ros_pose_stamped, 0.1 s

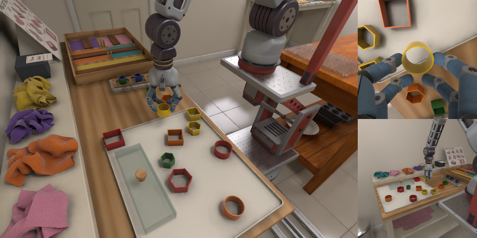R 689 28 938, 0 1 -100, 90 -44 0, 41, tips 18 -27 146, 18 29 147, -18 14 143, -18 -15 143. Base. Camera 914 527 1359, -37 -65 -67, -88 47 4
pose: {position: {x: 0.6888, y: 0.0279, z: 0.9376}, orientation: {x: -0.849, y: -0.528, z: -0.001, w: 0.003}}
gripper: {position: 0.0410}
thumb: {thumb_x: 0.0184, thumb_y: -0.0275, thumb_z: 0.1465}
index: {index_x: 0.0184, index_y: 0.0295, index_z: 0.1465}
middle: {middle_x: -0.0184, middle_y: 0.0143, middle_z: 0.1429}
ring: {ring_x: -0.0184, ring_y: -0.0145, ring_z: 0.1431}
base: {forward: 0.0000, left: 0.0000, turn_left: 0.000}

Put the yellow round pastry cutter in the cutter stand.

pose: {position: {x: 0.6989, y: -0.0389, z: 0.9376}, orientation: {x: -0.909, y: -0.417, z: 0.001, w: -0.001}}
gripper: {position: 0.0262}
thumb: {thumb_x: 0.0184, thumb_y: -0.0169, thumb_z: 0.1436}
index: {index_x: 0.0184, index_y: 0.0137, index_z: 0.1426}
middle: {middle_x: -0.0184, middle_y: 0.0142, middle_z: 0.1429}
ring: {ring_x: -0.0184, ring_y: -0.0142, ring_z: 0.1429}
base: {forward: 0.0000, left: -0.0001, turn_left: 0.000}
